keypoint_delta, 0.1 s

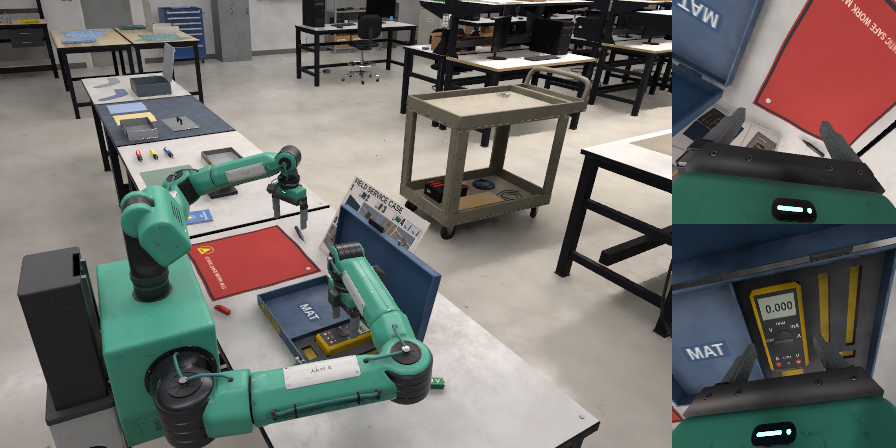R 38 865 1079, 0 100 0, 49 0 -87, 84. L -138 752 1466, 0 100 0, -76 0 64, 110. Base. Camera 942, 1 46 89, 100 -2 0

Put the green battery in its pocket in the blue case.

R506494491497500507501500493 L500500500
